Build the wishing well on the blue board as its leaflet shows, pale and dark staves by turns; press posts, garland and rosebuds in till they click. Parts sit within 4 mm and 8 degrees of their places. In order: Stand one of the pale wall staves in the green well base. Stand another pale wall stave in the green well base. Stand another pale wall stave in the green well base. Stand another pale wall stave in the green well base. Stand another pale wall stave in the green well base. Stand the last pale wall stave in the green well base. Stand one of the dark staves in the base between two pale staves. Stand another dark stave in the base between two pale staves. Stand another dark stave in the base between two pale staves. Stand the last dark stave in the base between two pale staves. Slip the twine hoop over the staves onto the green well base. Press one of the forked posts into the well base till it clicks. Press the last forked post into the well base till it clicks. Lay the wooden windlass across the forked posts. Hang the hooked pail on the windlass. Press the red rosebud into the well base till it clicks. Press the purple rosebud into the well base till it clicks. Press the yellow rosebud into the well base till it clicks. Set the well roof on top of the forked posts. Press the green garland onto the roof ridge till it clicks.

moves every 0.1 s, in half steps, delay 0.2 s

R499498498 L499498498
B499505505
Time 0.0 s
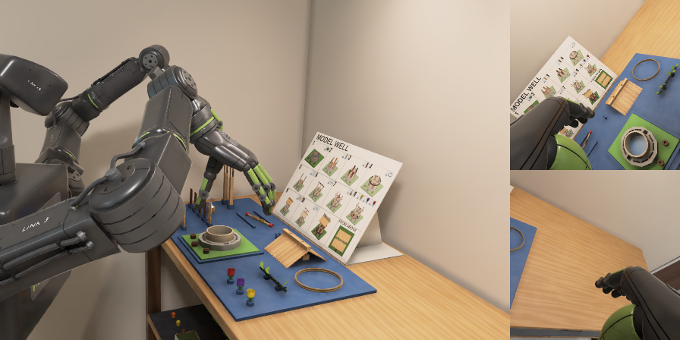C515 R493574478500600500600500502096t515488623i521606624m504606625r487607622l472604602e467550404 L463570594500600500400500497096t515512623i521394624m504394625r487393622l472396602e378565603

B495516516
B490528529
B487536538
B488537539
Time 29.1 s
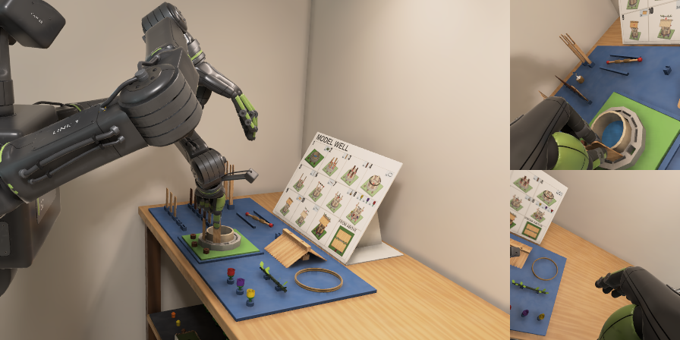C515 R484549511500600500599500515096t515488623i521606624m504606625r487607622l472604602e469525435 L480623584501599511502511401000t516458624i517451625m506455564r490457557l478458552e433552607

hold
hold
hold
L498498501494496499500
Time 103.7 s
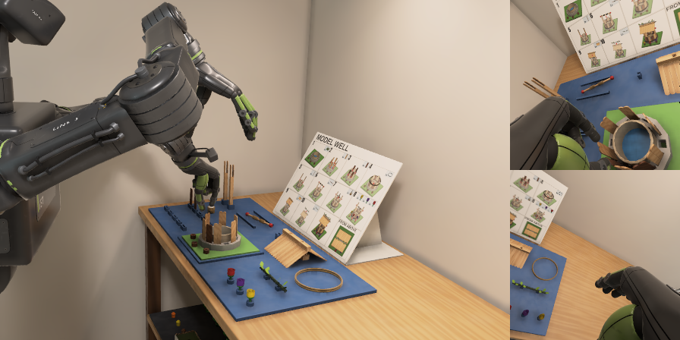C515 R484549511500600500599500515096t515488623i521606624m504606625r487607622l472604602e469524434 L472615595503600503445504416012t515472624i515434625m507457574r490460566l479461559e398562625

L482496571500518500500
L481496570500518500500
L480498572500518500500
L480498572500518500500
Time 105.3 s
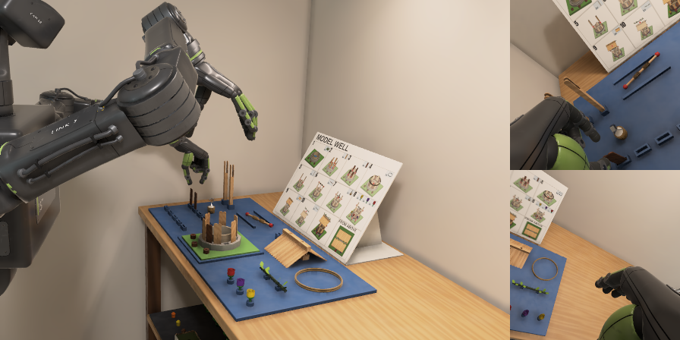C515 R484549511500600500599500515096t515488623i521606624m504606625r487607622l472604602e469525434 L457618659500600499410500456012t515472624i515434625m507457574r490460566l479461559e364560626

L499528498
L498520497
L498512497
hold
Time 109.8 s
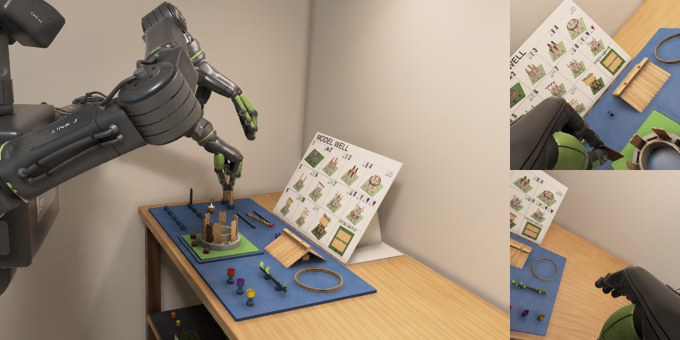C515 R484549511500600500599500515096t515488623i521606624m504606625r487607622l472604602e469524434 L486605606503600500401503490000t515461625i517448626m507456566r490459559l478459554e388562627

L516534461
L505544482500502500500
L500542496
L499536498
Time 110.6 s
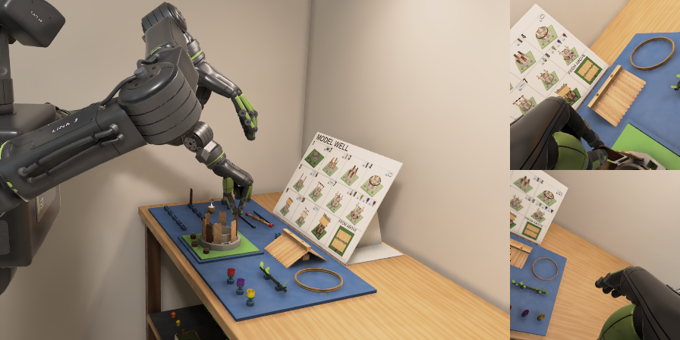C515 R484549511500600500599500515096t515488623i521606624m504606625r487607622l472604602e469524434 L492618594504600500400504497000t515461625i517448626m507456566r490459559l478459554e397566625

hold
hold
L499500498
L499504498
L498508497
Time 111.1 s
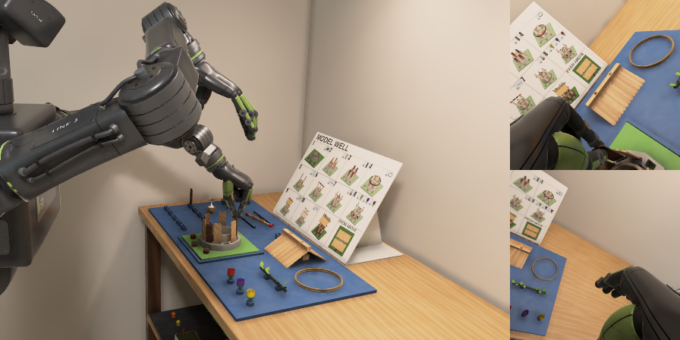C515 R484549511500600500599500515096t515488623i521606624m504606625r487607622l472604602e469524434 L492620594504600500400504497000t515461625i517448626m507456566r490459559l478459554e397567625

L498508497
L498504497
L498502497
L498504497
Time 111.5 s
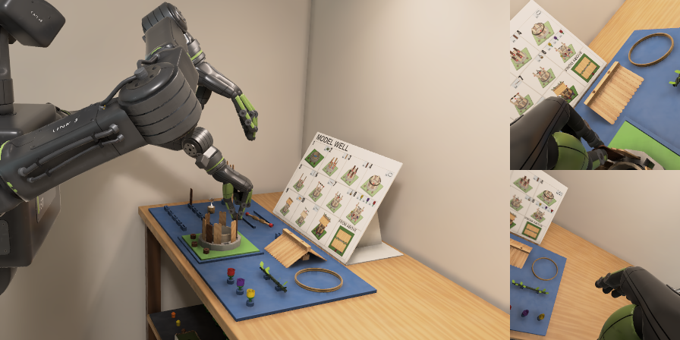C515 R484549511500600500599500515096t515488623i521606624m504606625r487607622l472604602e469524434 L492622594504600500400504497000t515461625i517448626m507456566r490459559l478459554e397567625

L499506498
L497506499
L499508498
L499510498
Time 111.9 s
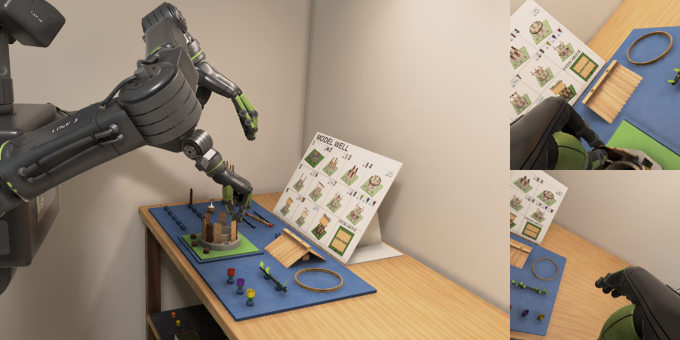C515 R484549511500600500599500515096t515488623i521606624m504606625r487607622l472604602e469524434 L492623594504600500400504497000t515461625i517448626m507456566r490459559l478459554e397568625

L499508498
L498506497
L498504497
hold
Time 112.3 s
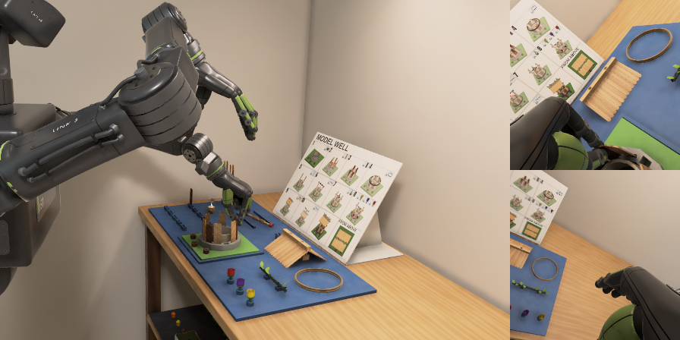C515 R484549511500600500599500515096t515488623i521606624m504606625r487607622l472604602e469524434 L492625594504600500400504497000t515461625i517448626m507456566r490459559l478459554e397568625

hold
hold
Lt501496499i501503499
Lt500499500i500499500
Lt500502500i500498500
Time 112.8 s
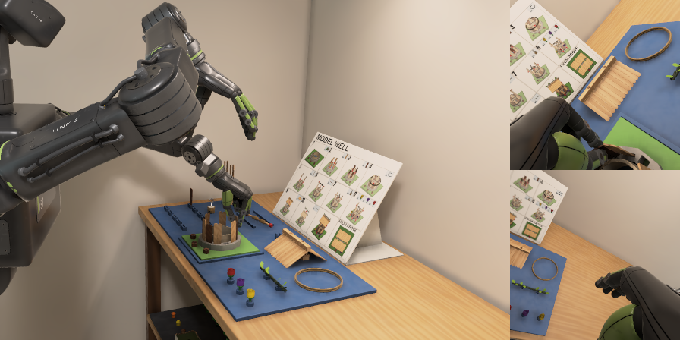C515 R484549511500600500599500515096t515488623i521606624m504606625r487607622l472604602e469524434 L492626594504600500400504497000t515461625i517448626m507456566r490459559l478459554e397569625

Lt500504500i499494501
Lt500509499i498486500m500500502r500500502l500500501
Lt500511499i497481500m500500505r500501504l500500502
Lt500506499i498487499m500500506r500501504l500500503
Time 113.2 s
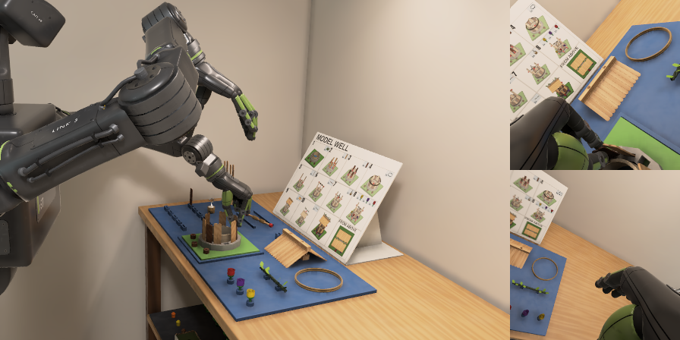C515 R484549511500600500599500515096t515488623i521606624m504606625r487607622l472604602e469524434 L492626594504600500400504497000t515465625i517447626m507456566r490459559l478459554e397569625

Lt500501500i499497499m500500502r500500504
Li500503500m499500502r500500502l500500502
Lm499500502r500500502
Ll500500501
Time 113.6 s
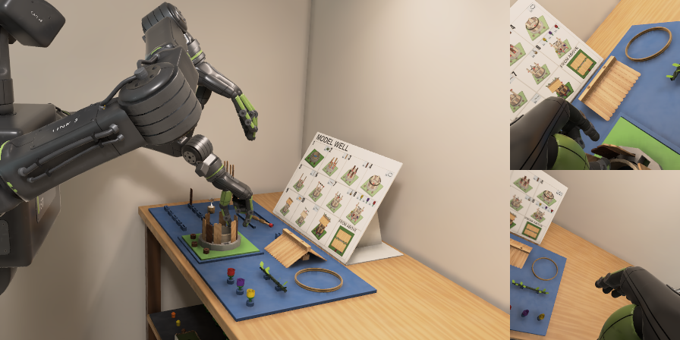C515 R484549511500600500599500515096t515488623i521606624m504606625r487607622l472604602e469524434 L492626594504600500400504497012t515472624i515433625m507457571r490460564l478459557e397569625

Lm500500502
hold
Ll501501501
hold
L499492498
L499486498l500501501
L498474497i500499500
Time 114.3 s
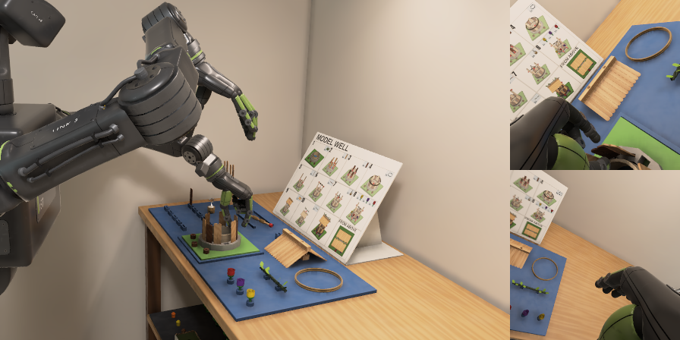C515 R484549511500600500599500515096t515488623i521606624m504606625r487607622l472604602e469524434 L492626594504600500400504497010t515471624i515435626m506457574r490460566l478460559e397569625

L498462497
L493454507t500501500
L485454524500496500500l501500500
L477466541500492500500
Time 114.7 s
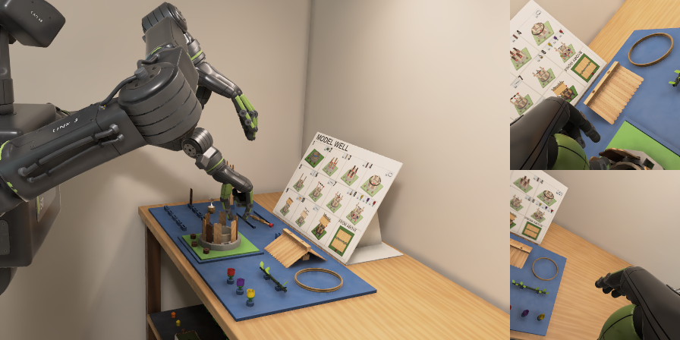C515 R484549511500600500599500515096t515488623i521606624m504606625r487607622l472604602e469524434 L492620594504600500400504497010t515471624i515435626m506457574r490460566l478461559e397567625

L469482556500492500500
L463492564499490503500
L462496567499488503500
L464498566500490500500
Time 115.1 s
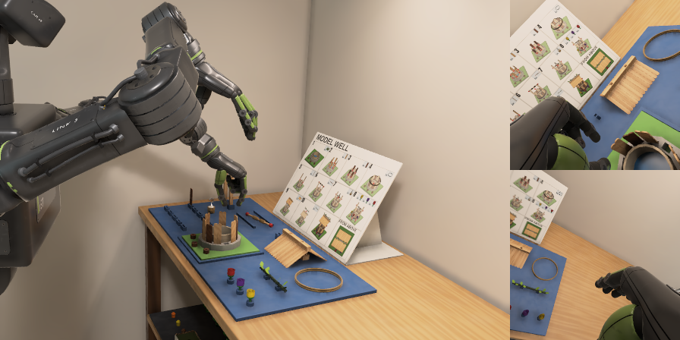C515 R484549511500600500599500515096t515488623i521606624m504606625r487607622l472604602e469524434 L487615605504600500400504491011t515472625i515434626m506457574r490460566l479461559e390565627

L464498566500490500500
L463498564501490502500
L463498564501488502500
L463496564500490500500
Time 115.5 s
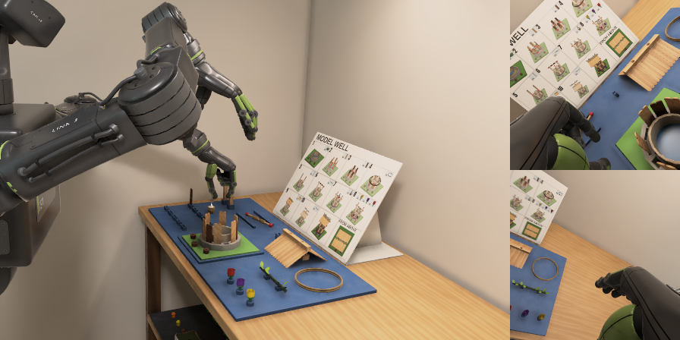C515 R484549511500600500599500515096t515488623i521606624m504606625r487607622l472604602e469524434 L480615618503600499401503484011t515472625i515434626m506457574r490460566l479461559e380562627

L463496564500490500500
L463498564501490502500
L463498564501490502500e476502496
L463498564500488500500
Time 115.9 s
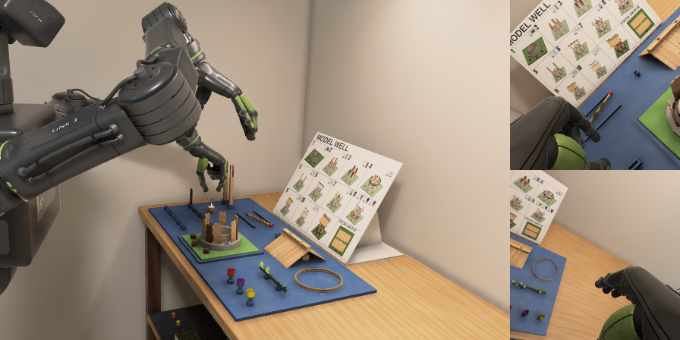C515 R484549511500600500599500515096t515488623i521606624m504606625r487607622l472604602e469524434 L471615635502600500403502476011t515472625i515434626m506457574r490460566l479461559e372560627

L463496564500488500500
L464494566501490502500
L464498566501490502500
L463498564501490502500
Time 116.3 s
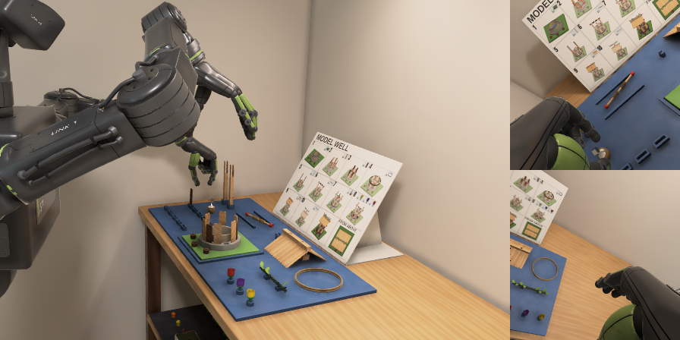C515 R484548511500600500599500515096t515488623i521606624m504606625r487607622l472604602e468525434 L464615648502600500405502469011t515472625i515434626m506457574r490460566l479461559e367560626

L463498564501488502500
L465504561500490500500
L470518550500492500500
L480532532500494500500
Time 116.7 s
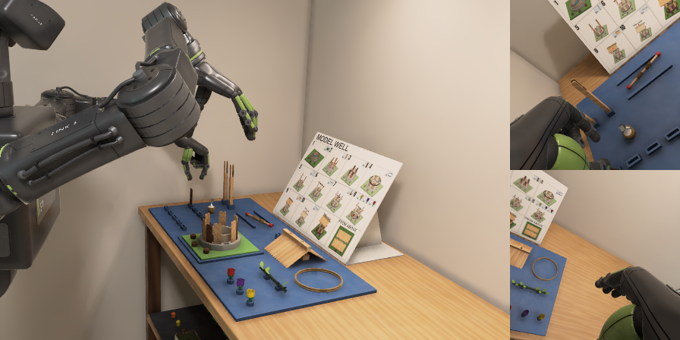C515 R484549511500600500599500515096t515488623i521606624m504606625r487607622l472604602e468525434 L456615664500600500408500460011t515472625i515434626m506457574r490460566l479461559e365559626

L491542513
L497542502
L498534497
L500524496
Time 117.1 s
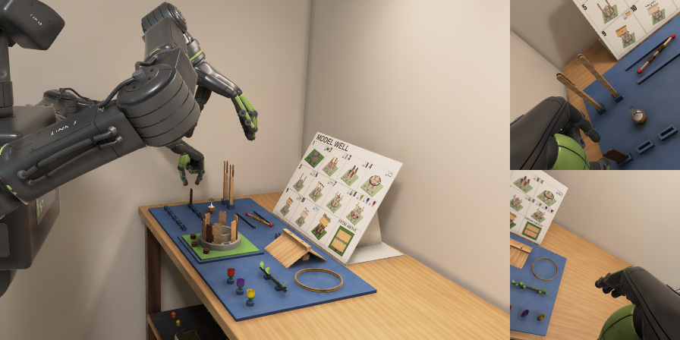C515 R484549511500600500599500515096t515488623i521606624m504606625r487607622l472604602e468525434 L453623671500600499410500457011t515472625i515434626m506457574r490460566l479461559e366559626

L500516496
L499508498
hold
hold
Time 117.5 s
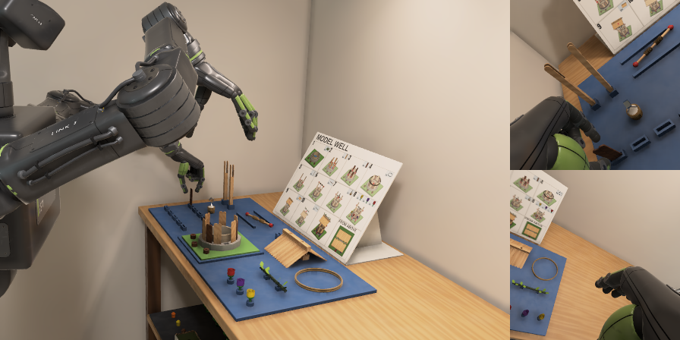C515 R484549511500600500599500515096t515488623i521606624m504606625r487607622l472604602e468525434 L453629670500600500410500457011t515472625i515434626m506457574r490460566l479461559e367560626

hold
Lt500494500i500507500
L498496497
Lt500494500i501507500
Lt500495500i501507500
Lt500495500i501507500
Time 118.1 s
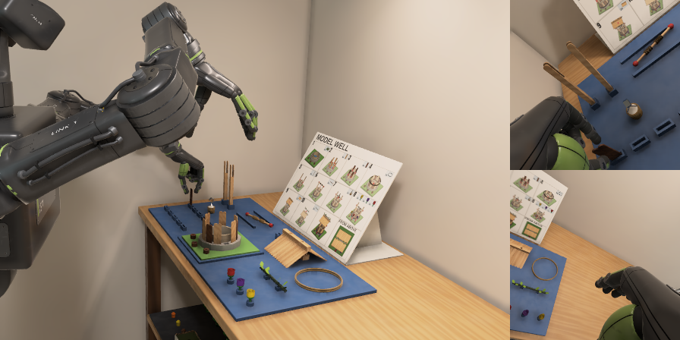C515 R484549511500600500599500515096t515488623i521606624m504606625r487607622l472604602e468525434 L453629671500600500410500457007t515469625i515438626m506457574r490460566l479461559e367560626

Lt500495500i501507499
Lt500495500
Lt500498499
Lt501495498i501506498m500500499l500500499
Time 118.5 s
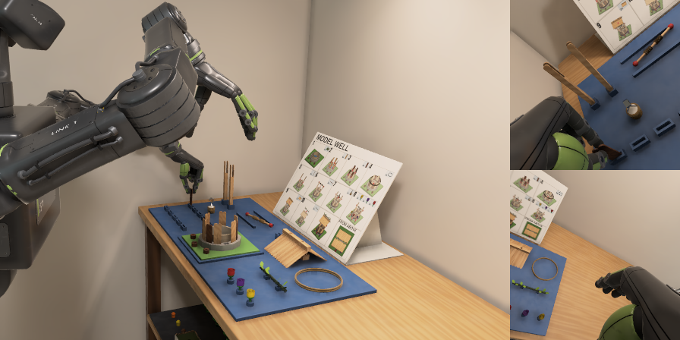C515 R484549511500600500599500515096t515488623i521606624m504606625r487607622l472604602e468525434 L453629670500600500410500457000t515462625i516447626m506457574r490460566l479461559e367560626

Lt501494498i501508498m500500497r500500497l500500498
Ll501500497
Lm500500497r500500497
Li501505499m500500497r500500497l501500498
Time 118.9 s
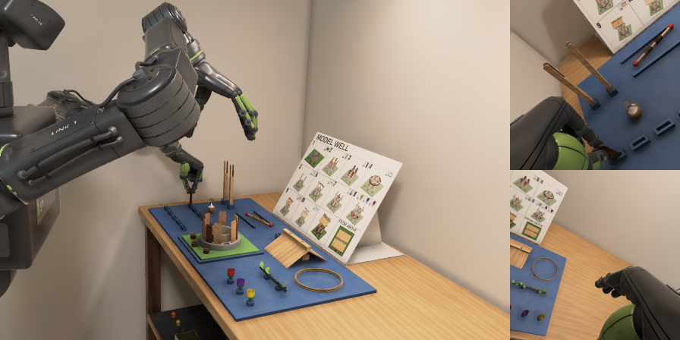C515 R484549511500600500599500515096t515488623i521606624m504606625r487607622l472604602e468525434 L453629671500600500410500457000t515462625i517449626m506457572r490460564l479461558e367560626

Lm500500497l500499498
hold
L499492498m500499498r500499498l500499499
L499486498
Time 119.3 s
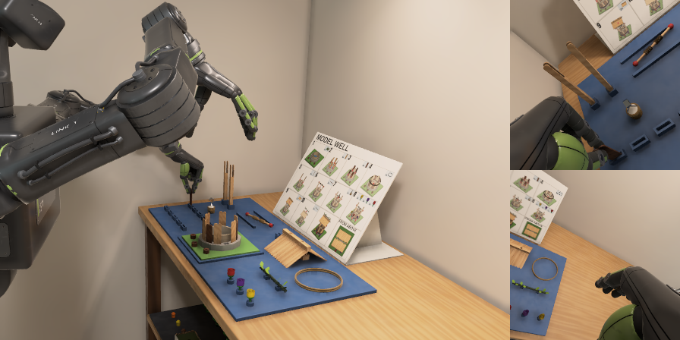C515 R484549511500600500599500515096t515488623i521606624m504606625r487607622l472604602e468525434 L453629671500600500410500457000t515462625i517449626m506457568r490460561l479460555e367560626

L498474497
L498460497
L498446497t500494498m500500499r500499499l500500499
L501436497
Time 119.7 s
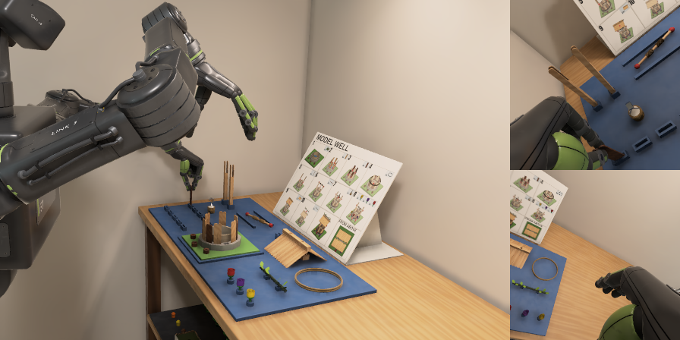C515 R484549511500600500599500515096t515488623i521606624m504606625r487607622l472604602e468525434 L453625671500600500410500457000t515462625i517449626m506456567r490460560l479460554e366560626

L501428494
L502426489500498500500
L511438474500492500500
L522464450500486500500
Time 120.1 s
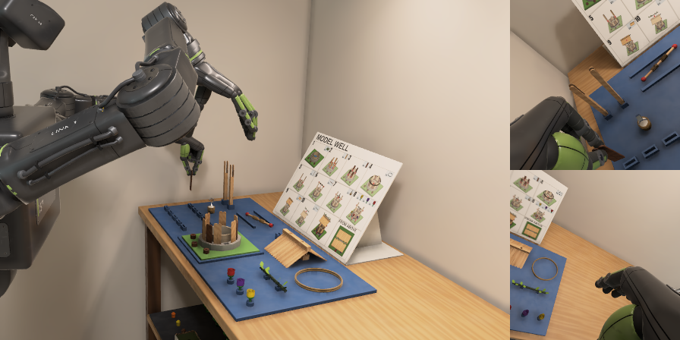C515 R484549511500600500599500515096t515488623i521606624m504606625r487607622l472604602e468525434 L453611670501600500410500457000t515461624i517448626m506456566r490459559l478460553e364558626

L533484433502484499500
L535494429502482499500
L535496429500482500500
L534498431500482500500
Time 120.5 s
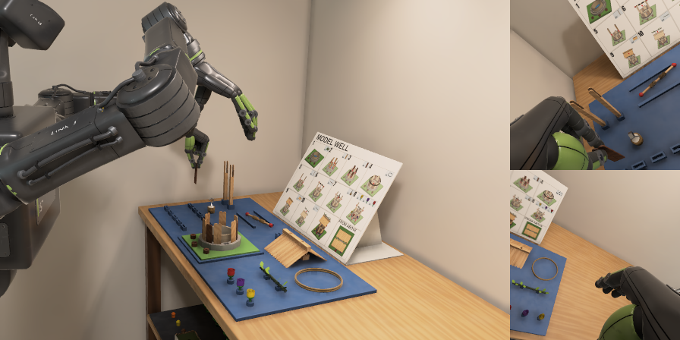C515 R484549511500600500599500515096t515488623i521606624m504606625r487607622l472604602e468525434 L457605661501600500414501449000t515461624i517448626m506456566r490459559l478460553e364558625

L535498432500482500500
L534498431499482498500
L534496431499480498500
L535498429500480500500
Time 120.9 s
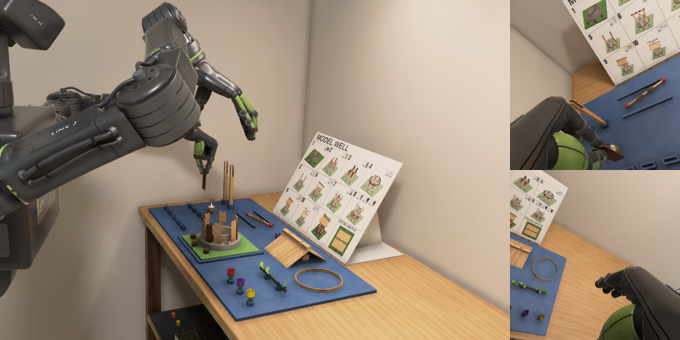C515 R484549511500600500599500515096t515488623i521606624m504606625r487607622l472604602e468525434 L465605646501600501422501438000t515461624i517448626m506456566r490459559l478460553e369560626

L535498429500482500500
L534496431500482500500t502494498
L534496431500482500500e567514497
L535496429500482500500
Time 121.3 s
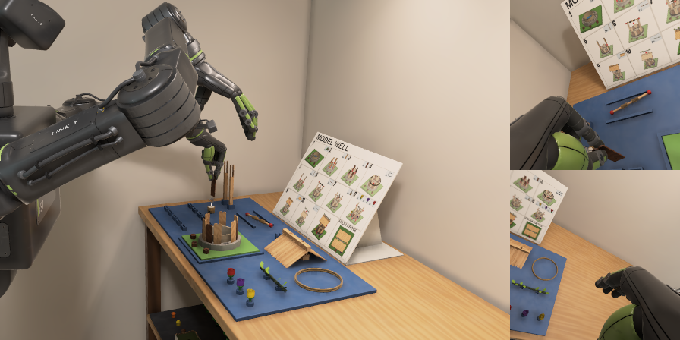C515 R484549511500600500599500515096t515488623i521606624m504606625r487607622l472604602e468525434 L474605630501600501433502426000t515461624i517448626m506456566r490459559l478460553e380564627

L534496431502482499500
L534498431502482499500
L531508437500484500500
L526524448500486500500
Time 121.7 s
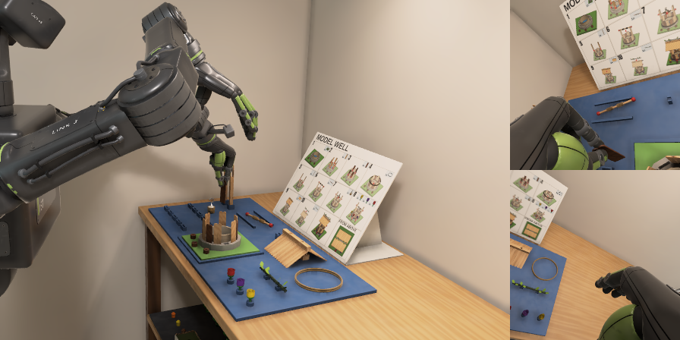C515 R484549511500600500599500515096t515488623i521606624m504606625r487607622l472604602e469525434 L482605615502600501444502417000t515461624i517448626m506456566r490459559l478460553e395567626

L517538463500490500500
L507544481e516510495
L500542496e502508499
L497534499e497512499
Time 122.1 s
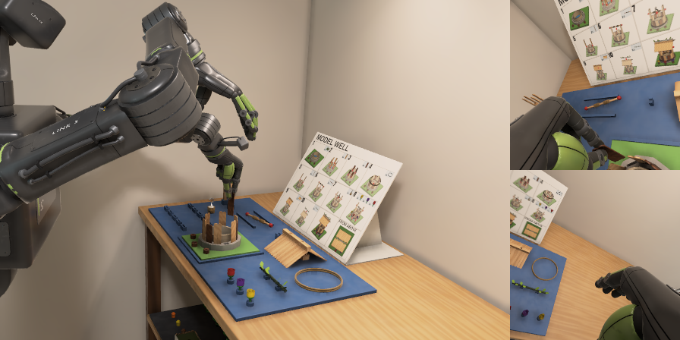C515 R484549511500600500599500515096t515488623i521606624m504606625r487607622l472604602e468525434 L488611605502600502452502412000t515461624i517448626m506456566r490459559l478460553e408572622

L499524498
L499516498
L498508497
L498502497
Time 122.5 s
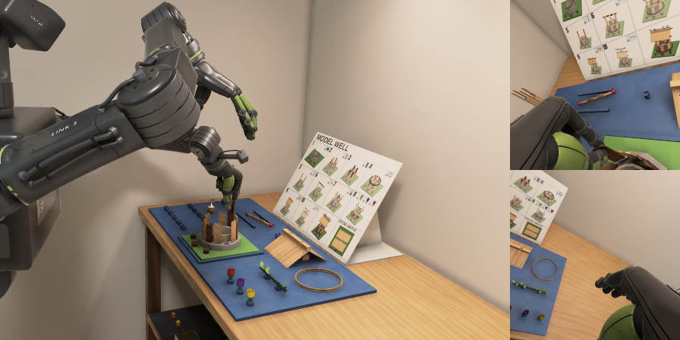C515 R484548511500600500599500515096t515488623i521606624m504606625r487607622l472604602e468525435 L488618605502600502452502412000t515461624i517448626m506456566r490459559l478460553e408574622

hold
hold
L499500498
L499504498
L499506498
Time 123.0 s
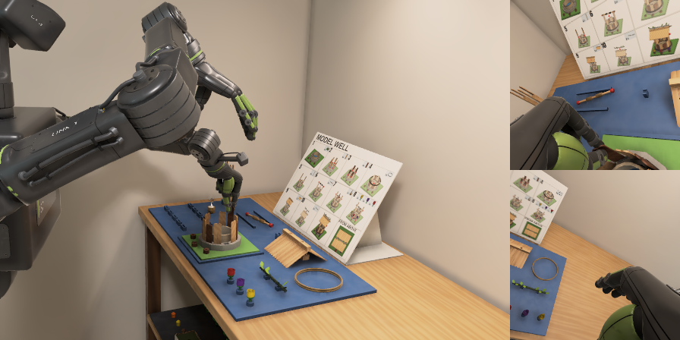C515 R484549511500600500599500515096t515488623i521606624m504606625r487607622l472604602e468525434 L487620605502600501452502413000t515461624i517448626m506456566r490459559l478460553e407574622

L499506498
L499504498
L498502497
L498504497
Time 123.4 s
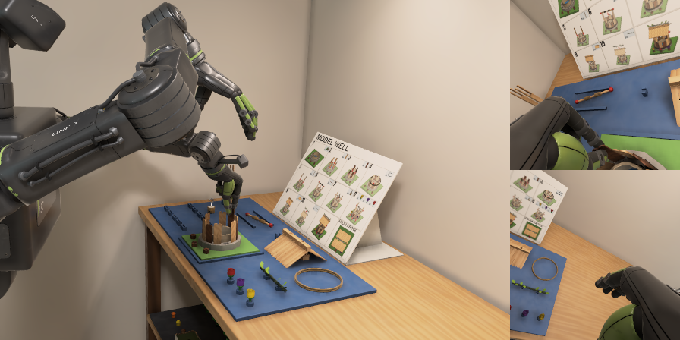C515 R484549511500600500599500515096t515488623i521606624m504606625r487607622l472604602e468525434 L488622605502600501452502413000t515461624i517448626m506456566r490459559l478460553e407575622

L498506497
L499506498
L499508498
L499508498
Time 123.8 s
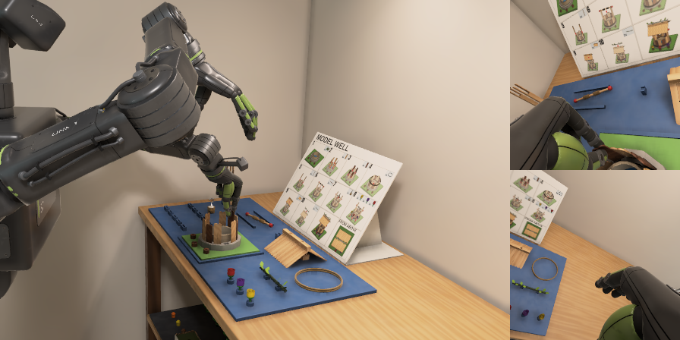C515 R484549511500600500599500515096t515488623i521606624m504606625r487607622l472604602e468525434 L488623605502600502452502413000t515461624i517448626m506456566r490459559l478460553e407575621

L498508497
L498506497
L499504498
hold
